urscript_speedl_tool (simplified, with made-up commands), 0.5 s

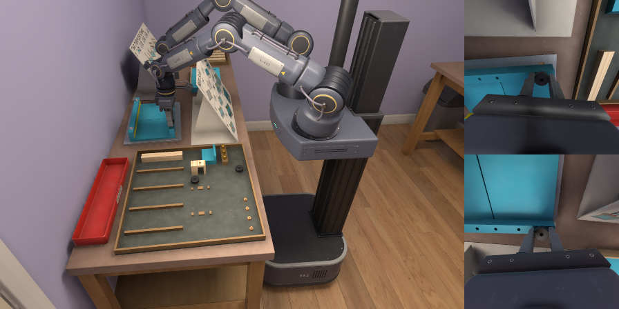R -284 637 1258, 0 100 0, -27 0 96, 28. L -247 635 1022, 0 100 -1, 1 -1 -100, 28. Base. Camera 713, 0 62 78, 100 0 0

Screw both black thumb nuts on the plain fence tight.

right: speedl(in_tool([0.000, 0.000, 0.000, 0.00, 0.01, 1.87]), a=5)
right: rq_move(208)
left: speedl(in_tool([0.000, 0.000, 0.001, 0.00, -0.01, 2.06]), a=5)
left: rq_move(208)
set_base([0.000, 0.000, 0.000])
